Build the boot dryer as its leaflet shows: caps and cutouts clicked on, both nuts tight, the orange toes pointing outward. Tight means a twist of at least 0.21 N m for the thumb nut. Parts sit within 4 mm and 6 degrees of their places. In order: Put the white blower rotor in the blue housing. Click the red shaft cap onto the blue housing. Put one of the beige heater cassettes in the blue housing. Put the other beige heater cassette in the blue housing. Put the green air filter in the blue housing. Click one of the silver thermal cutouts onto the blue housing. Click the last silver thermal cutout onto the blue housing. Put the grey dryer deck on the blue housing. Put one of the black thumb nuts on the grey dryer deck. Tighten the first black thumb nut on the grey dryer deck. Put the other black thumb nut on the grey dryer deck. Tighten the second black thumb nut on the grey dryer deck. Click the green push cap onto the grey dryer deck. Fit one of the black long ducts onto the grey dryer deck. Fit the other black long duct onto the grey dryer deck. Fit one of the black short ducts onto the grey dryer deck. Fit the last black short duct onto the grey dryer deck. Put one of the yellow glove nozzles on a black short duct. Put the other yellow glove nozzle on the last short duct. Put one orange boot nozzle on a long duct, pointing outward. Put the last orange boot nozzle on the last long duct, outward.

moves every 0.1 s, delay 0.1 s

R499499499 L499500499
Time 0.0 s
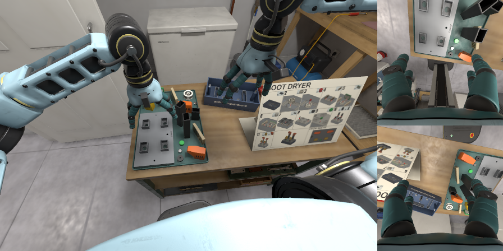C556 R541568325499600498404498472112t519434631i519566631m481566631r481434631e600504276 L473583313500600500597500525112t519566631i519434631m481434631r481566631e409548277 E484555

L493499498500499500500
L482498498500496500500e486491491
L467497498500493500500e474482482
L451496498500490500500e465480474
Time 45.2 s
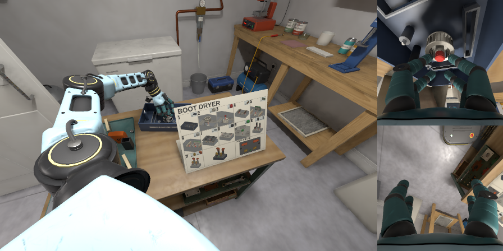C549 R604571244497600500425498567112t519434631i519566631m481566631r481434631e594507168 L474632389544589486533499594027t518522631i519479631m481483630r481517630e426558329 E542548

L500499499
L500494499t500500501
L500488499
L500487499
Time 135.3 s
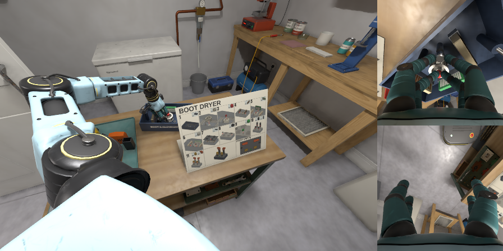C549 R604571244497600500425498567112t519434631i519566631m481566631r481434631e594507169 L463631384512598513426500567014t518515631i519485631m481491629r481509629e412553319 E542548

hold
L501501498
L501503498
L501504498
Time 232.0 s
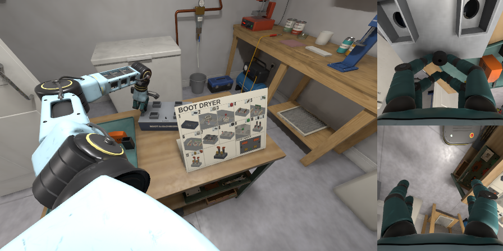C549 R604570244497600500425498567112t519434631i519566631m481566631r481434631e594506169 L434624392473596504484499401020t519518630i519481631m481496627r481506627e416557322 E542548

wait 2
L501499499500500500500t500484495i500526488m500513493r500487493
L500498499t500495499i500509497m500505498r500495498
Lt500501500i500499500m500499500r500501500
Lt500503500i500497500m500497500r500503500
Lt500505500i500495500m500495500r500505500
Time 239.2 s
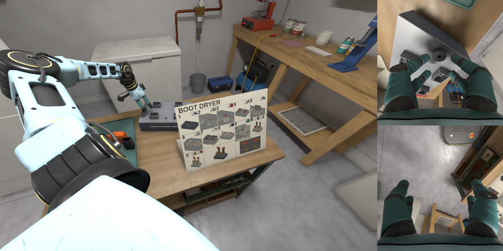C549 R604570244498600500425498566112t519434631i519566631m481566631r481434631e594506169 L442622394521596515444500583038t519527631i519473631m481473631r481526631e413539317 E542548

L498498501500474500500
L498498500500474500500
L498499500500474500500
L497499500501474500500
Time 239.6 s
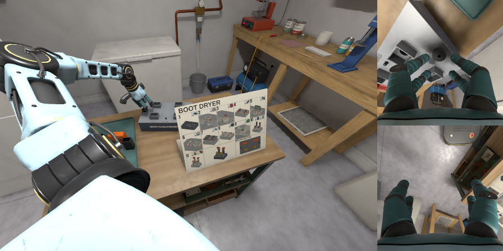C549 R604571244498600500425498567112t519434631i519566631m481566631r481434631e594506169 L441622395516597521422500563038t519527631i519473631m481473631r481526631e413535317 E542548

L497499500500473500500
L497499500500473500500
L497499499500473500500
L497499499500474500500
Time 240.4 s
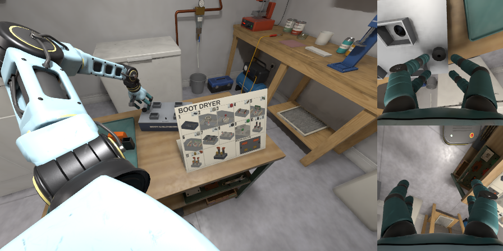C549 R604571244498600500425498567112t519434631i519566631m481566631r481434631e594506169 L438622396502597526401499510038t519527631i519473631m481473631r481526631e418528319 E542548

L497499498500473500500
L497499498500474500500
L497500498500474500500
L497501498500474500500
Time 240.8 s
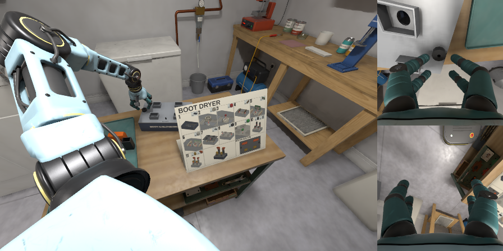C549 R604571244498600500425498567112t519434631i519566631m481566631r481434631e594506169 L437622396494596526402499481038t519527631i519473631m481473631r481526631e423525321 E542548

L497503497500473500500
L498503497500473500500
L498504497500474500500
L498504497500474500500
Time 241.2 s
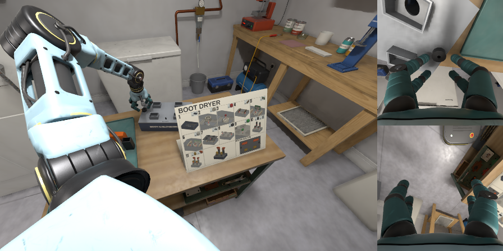C549 R604571244498600500425498567112t519434631i519566631m481566631r481434631e594506169 L436623395487596523411499454038t519527631i519473631m481473631r481526631e428523323 E542548

L498504497500474500500
L497502497500474500500
L497502496500475500500e521498508
L498500497500481500500
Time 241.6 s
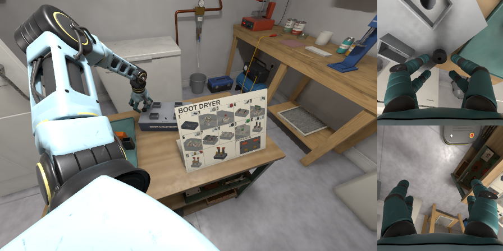C549 R604571244498600500425498567112t519434631i519566631m481566631r481434631e594506168 L435624394481597518428499431038t519527631i519473631m481473631r481526631e433523326 E542548

hold
hold
hold
hold
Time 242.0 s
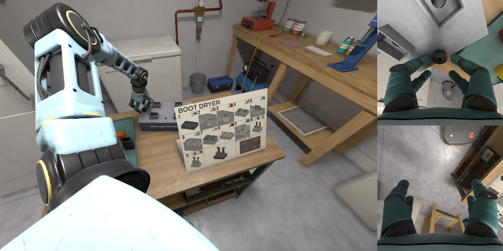C549 R604570244497600500425498567112t519434631i519566631m481566631r481434631e594506168 L434624394479597516438499422038t519527631i519473631m481473631r481526631e437522327 E542548

L500500499t500496500i500504500m500504500r500497500
L500501499t500496499i500507498m500507498r500494499
Lt500496500i500504500m500504500r500496500
Lt500496500i500505500m500505500r500496500
Lr500497501
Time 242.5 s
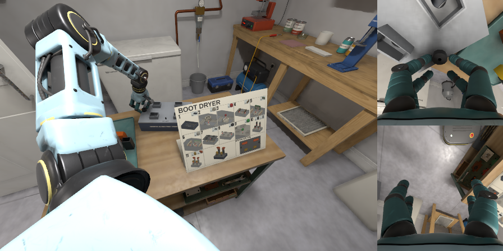C549 R604570244497600500425498567112t519434631i519566631m481566631r481434631e594506168 L434624394479597515438499422029t519523630i519478630m481478630r481522630e437522327 E542548

Lt500496501i500504501m500504501r500497501
Lt500496500i500499500m500504500r500496500
Lt500496500m500505500r500495500
Lt500501500m500505500r500495500
Lt500501500m500505500r500495500
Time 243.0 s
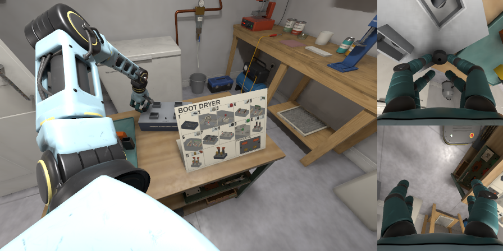C549 R604570244497600500425498567112t519434631i519566631m481566631r481434631e594506169 L434624394479597516438499422025t519519631i519478631m481483631r481518631e437522327 E542548

Lm500505500r500495500
Lm500504500r500495500
Lt500493498i500510498m500509497r500492497
Lt500484494i500522492m500519490r500481490
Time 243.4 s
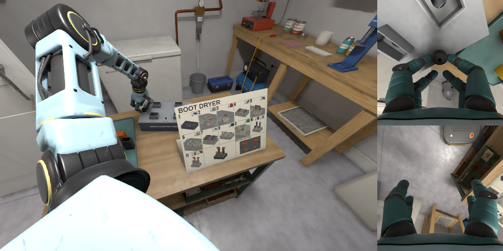C549 R604570244497600500425498567112t519434631i519566631m481566631r481434631e594506168 L434624394479597515438499422026t519520631i519477631m481488631r481512631e437522327 E542548

Lt500478490i500532485m500528483r500473483
Lm500523485
Lt500479491i500531485
Lt500480491r500478486
hold
L501498499
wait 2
L501498500501508500500
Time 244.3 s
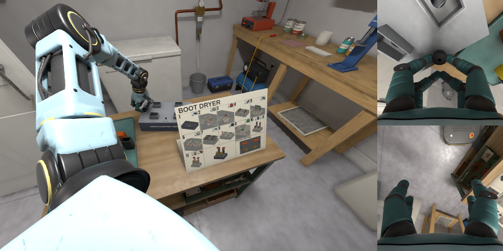C549 R604570244498600500425498567112t519434631i519566631m481566631r481434631e594506168 L434625394479597516437499422021t519517630i519480631m481495628r481506628e437522327 E542548

L502498501501516500500
L503498501500522500500
L503498501500525500500
L503498501500526500500
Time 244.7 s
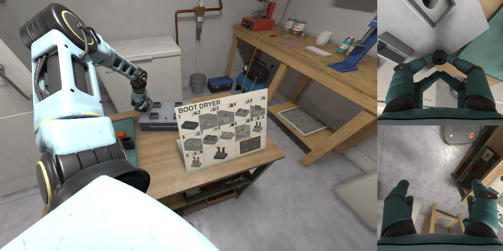C549 R604570244497600500425498567112t519434631i519566631m481566631r481434631e594506169 L435625395482596519426499433020t519517630i519480631m481495628r481506628e436522326 E542548

L503498501500526500500
L503498500500526500500
L503498500500526500500
L503498500500526500500
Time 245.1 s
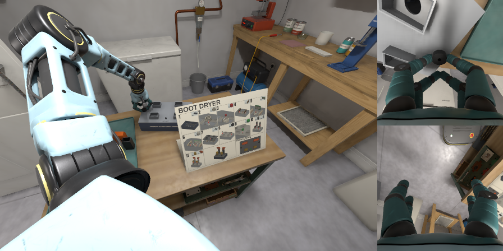C549 R604570244497600500425498567112t519434631i519566631m481566631r481434631e594506168 L436625395488596523410499456020t519517630i519480631m481495628r481506628e431523325 E542548

L503498500500526500500
L504498500500526500500
L504498499500526500500
L504498499501526500500
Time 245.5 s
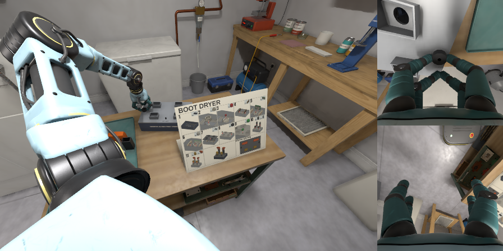C549 R604570244497600500425498567112t519434631i519566631m481566631r481434631e594506168 L437625396495597526401499483020t519517630i519480631m481495628r481506628e426525323 E542548

L503498499501526500500
L503498499500526500500
L503499498500526500500
L503499498500526500500t500480492i500532484
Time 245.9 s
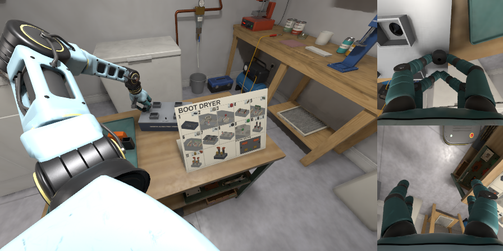C549 R604570244497600500425498567112t519434631i519566631m481566631r481434631e594506168 L439625396502596526401499511020t519517630i519480631m481495628r481506628e421528321 E542548

L503499498500526500500
L502499497500526500500
L502499497500526500500
L502499497500526500500
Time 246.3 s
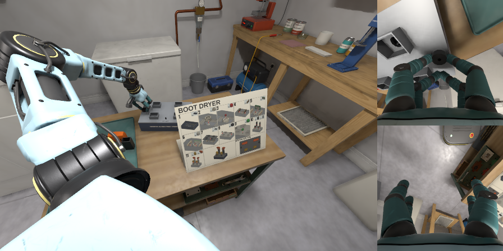C549 R604570244497600500425498567112t519434631i519566631m481566631r481434631e594506168 L440625396510596525408499538020t519517630i519480631m481495628r481506628e417532319 E542548

L502499497500526500500
L502499497500526500500
L502499496500526500500
L502498496501526500500
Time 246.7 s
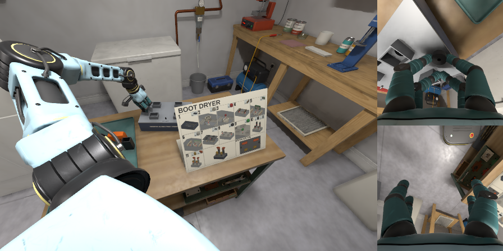C549 R604570244497600500425498567112t519434631i519566631m481566631r481434631e594506168 L441625395516596521422500562020t519516630i519480631m481495628r481506628e414536318 E542548

L502499496501526500500
L501499496500526500500
L501499496500526500500
L501499496500526500500
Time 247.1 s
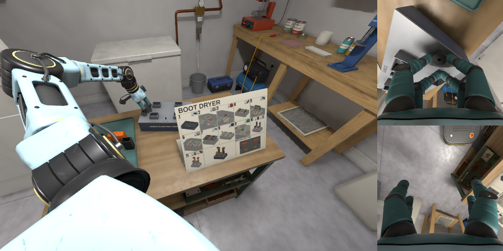C549 R604570244497600500425498567112t519434631i519566631m481566631r481434631e594506168 L442625395522596516442500582020t519517630i519480631m481495628r481506628e413539318 E542548

L501499496500526500500
L500500496500526501500
L500500496500526501500
L500500496501526500500
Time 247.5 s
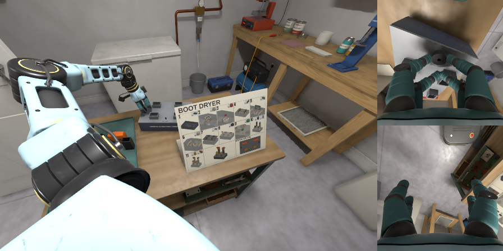C549 R604570244497600500425498567112t519434631i519566631m481566631r481434631e594506168 L443625394525596509467500595020t519517630i519480631m481495628r481506628e413543319 E542548

L500500496501526500500
L499500496500526500500
L499500496500526500500
L499500496500526500500
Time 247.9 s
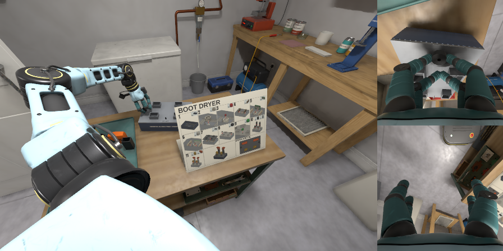C549 R604570244497600500425498567112t519434631i519566631m481566631r481434631e594506169 L443625392527596502495499600020t519517630i519480631m481495628r481506628e413548320 E542548

L499500495500526500500
L499500495500526500500
L498500496500526500500
L498500496501526500500
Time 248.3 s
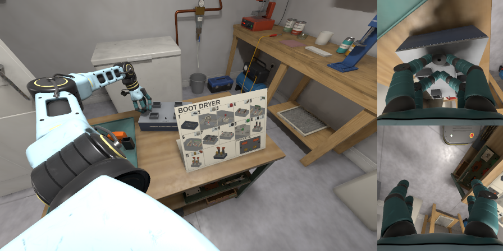C549 R604570244497600500425498567112t519434631i519566631m481566631r481434631e594506169 L443625391526596494523500597020t519517630i519480631m481495628r481506628e414555321 E542548

L498500496501525500500
L498500497501518500500
hold
hold
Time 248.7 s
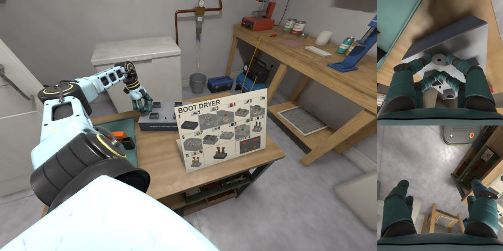C549 R604570244497600500425498567112t519434631i519566631m481566631r481434631e594506169 L443625390524596488546499589020t519517630i519480631m481495628r481506628e416560322 E542548

hold
Lt500481492i501532483
hold
L499500499500501500500
L498500499500508500500
L498500498500515501500
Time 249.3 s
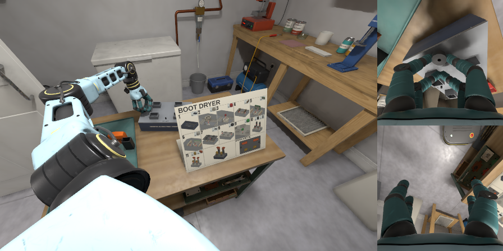C549 R604570244497600500425498567112t519434631i519566631m481566631r481434631e594506169 L443625390524596488548499588020t519517630i519480631m481495628r481506628e416561322 E542548

L498500498500522501500
L498500497500525500500
L497499497500526500500
L497499497500526500500
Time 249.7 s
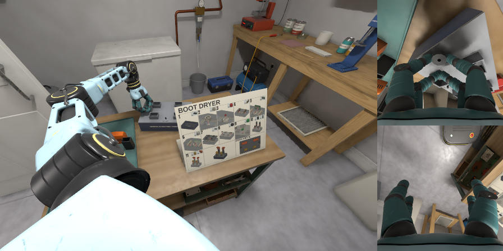C549 R604570244497600500425498567112t519434631i519566631m481566631r481434631e594506169 L442625389521596483564499577020t519517630i519480631m481495628r481506628e419564323 E542548

L496499497500526500500
L496499497501526500500
L496499498501526500500
L496500498501526500500
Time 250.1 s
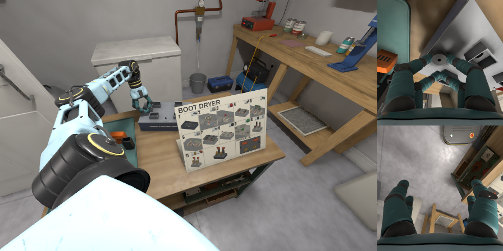C549 R604570244497600500425498567112t519434631i519566631m481566631r481434631e594506169 L441625388516596478583499556020t519517630i519480631m481495628r481506628e421566325 E542548

L497500498500526500500
L497500499500526500500
L497499499500526501500
L496499499501526501500
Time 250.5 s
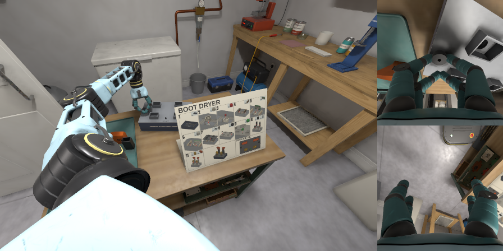C549 R604570244497600500425498567112t519434631i519566631m481566631r481434631e594506169 L440625387509596475595499530020t519517631i519480631m481495628r481506628e424567326 E542548

L496499499501526500500
L496499500501526500500
L496499500500526500500
L496499500500526500500
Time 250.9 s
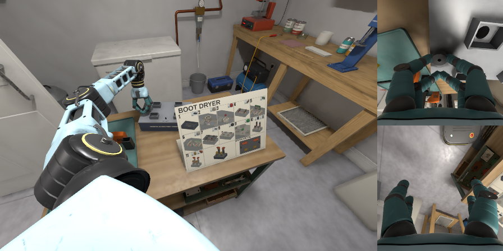C549 R604570244497600500425498567112t519434631i519566631m481566631r481434631e594506169 L439625387502596473600499502020t519517631i519480631m481495628r481506628e425567327 E542548

L496500500500526500500
L496500501501526500500
L496499501501526500500
L496499502501526500500
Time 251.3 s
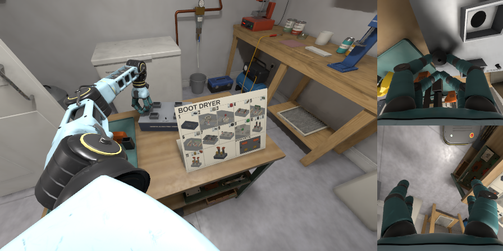C549 R604570244497600500425498567112t519434631i519566631m481566631r481434631e594506169 L438625387494596474597499475020t519517631i519480631m481495628r481506628e425567327 E542548

L496499502500526500500
L497499502500526500500
L497500502501526500500
L497500503501526500500
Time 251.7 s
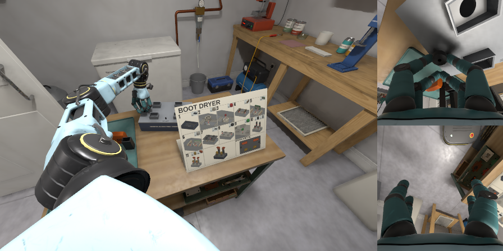C549 R604570244497600500425498567112t519434631i519566631m481566631r481434631e594506169 L436625388487596476586499448020t519517631i519481630m481495628r481506628e425566327 E542548

L497500503501526500500
L497499502501525500500
L498499502501525500500
L498500502501526500500
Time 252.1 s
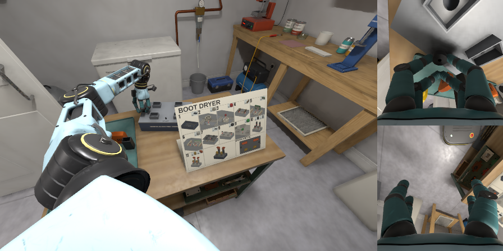C549 R604570244497600500425498567112t519434631i519566631m481566631r481434631e594506169 L436625388482596480570499429020t519517631i519481630m481495628r481506628e423565326 E542548

L498500502500526500500
L498500502500526500500
L498499502500526500500
L499499503501526500500
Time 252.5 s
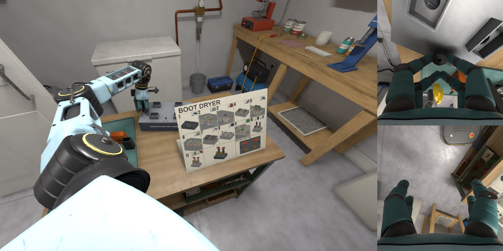C549 R604570244497600500425498567112t519434631i519566631m481566631r481434631e594506169 L435625389477596487545499411020t519517631i519481630m481495628r481506628e421564325 E542548

L499500503501526500500
L499500503501526500500
L499500503500526500500
L500499503500526500500
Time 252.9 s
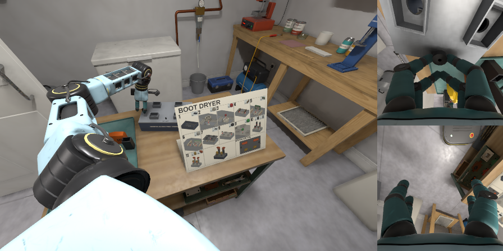C549 R604570244497600500425498567112t519434631i519566631m481566631r481434631e594506169 L434625390474596494518499402020t519518631i519481630m481495628r481506628e419561324 E542548

L500499503500526500500
L500500502501526500500
L500500502501526499500
L500499502500524499500
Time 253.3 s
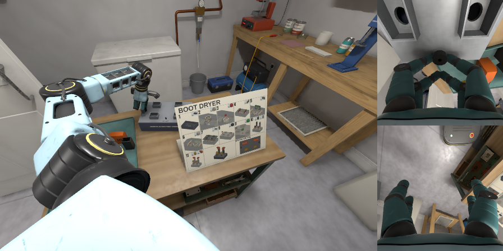C549 R604570244497600500425498567112t519434631i519566631m481566631r481434631e594506169 L434625392473596502490499401020t519518631i519481630m481495628r481506628e417559323 E542548

L500499502500518500500
L501499501500510500500
Li501531484
Li501531484
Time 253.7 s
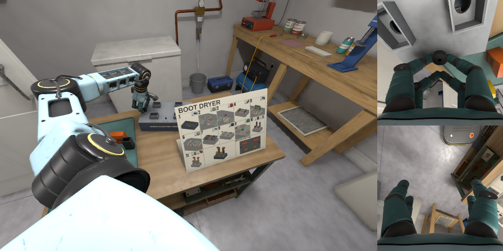C549 R604570244497600500425498567112t519434631i519566631m481566631r481434631e594506169 L434625393474596507469499405020t519518631i519481630m481495628r481506628e415556321 E542548

Li501531484
Li501531484
Lt500485494i501524489m500517490r500483490
Lt500495498i500509497m500506497r500494497
L500498500t500501500i500499500m500499500r500501500
Lt500503500i500497500m500497500r500503500
Lt500504500i500495500m500495500r500505500
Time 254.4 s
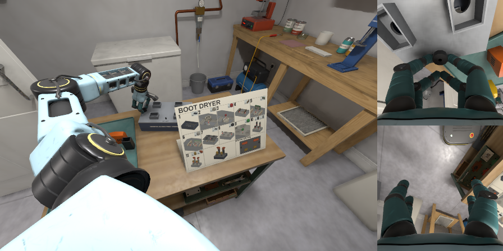C549 R604570244497600500425498567112t519434631i519566631m481566631r481434631e594506169 L434625393475596508468499405024t519520631i519480630m481494629r481507628e415556321 E542548

Lt500510500i500488500m500483502r500516502
Lt500510500i500492500m500483502r500516502
Lt500504500i500497500m500485502r500514502
Lt500499500m500491501r500508501
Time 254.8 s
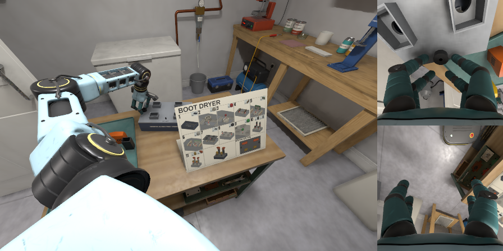C549 R604570244497600500425498567112t519434631i519566631m481566631r481434631e594506169 L434625393475596508468499405042t519529631i519471631m481480630r481520630e415556321 E542548

Lr500505501
hold
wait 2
L500499497500492500500m500499500
L500498496500484500500
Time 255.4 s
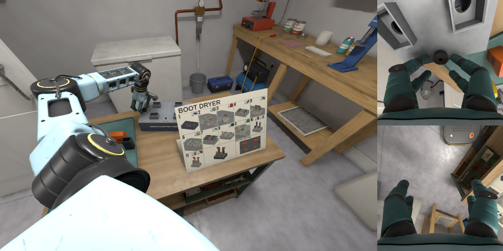C549 R604570244497600500425498567112t519434631i519566631m481566631r481434631e594506169 L434625393475596508468499405039t519527631i519472631m481474631r481527631e415556321 E542548

L500497496500477500500
L500495496500475500500
L500494495500474500500
L500492495500474500500
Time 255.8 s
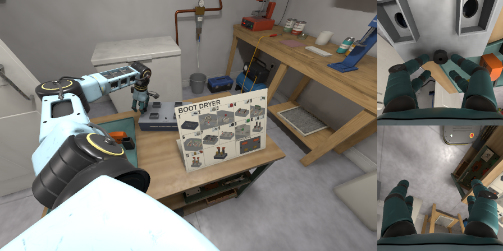C549 R604570244497600500425498567112t519434631i519566631m481566631r481434631e594506169 L434624392474596502487499401039t519527631i519472631m481473631r481527631e416558322 E542548

L501492495500473500500
L501493495500473501500
L501495495500473501500
L501497496500474501500
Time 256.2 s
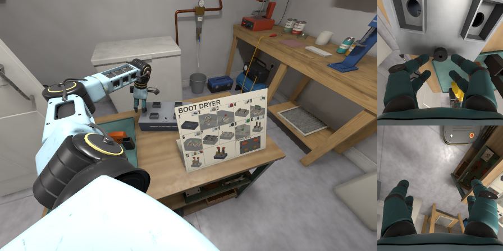C549 R604570244498600500425498567112t519434631i519566631m481566631r481434631e594506169 L434622391474597495516499401039t519527631i519472631m481473631r481527631e418560324 E542548

L501498496501474500500
L501498496501474500500
L501498496500473500500
L501499496500473500500
